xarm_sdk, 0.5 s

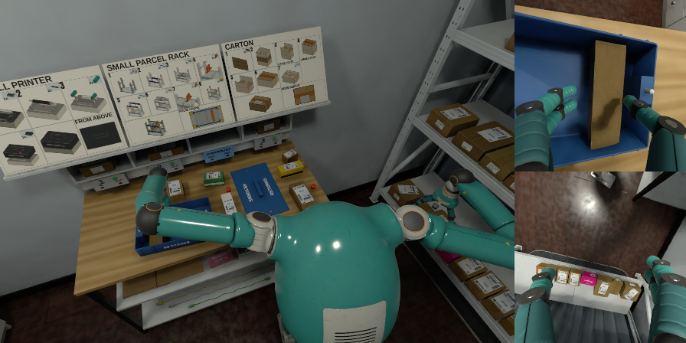R 199 -520 71, 0 0 -100, 87 50 0, 126, tips 0 -75 146, 12 74 147, -12 74 147. L 309 645 74, -31 21 -93, -12 96 26, 67, tips 0 43 145, 12 -42 147, -12 -42 147. Base. Camera -365 265 1084, 67 -5 -74, -11 -99 -3
right.set_servo_cartesian([198.8, -519.6, 70.9, -179.9, 0.0, 120.0])
right.set_gripper_position(850)
right.move_thumb(0.0, -74.9, 145.6)
right.move_index(11.5, 73.7, 146.7)
right.move_middle(-11.5, 73.7, 146.7)
left.set_servo_cartesian([308.9, 645.4, 74.5, 164.2, -15.8, -168.4])
left.set_gripper_position(454)
left.move_thumb(0.0, 42.8, 145.1)
left.move_index(11.5, -41.6, 146.8)
left.move_middle(-11.5, -41.7, 146.6)
base.move(0.0, 0.0, 0.0)

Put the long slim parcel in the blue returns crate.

right.move_index(11.5, 73.6, 146.8)
right.move_middle(-11.5, 73.6, 146.8)
left.set_servo_cartesian([306.9, 661.0, 74.6, 178.2, -15.0, -172.7])
left.set_gripper_position(461)
left.move_thumb(0.0, 43.0, 145.1)
left.move_index(11.5, -41.9, 146.8)
left.move_middle(-11.5, -42.8, 146.6)
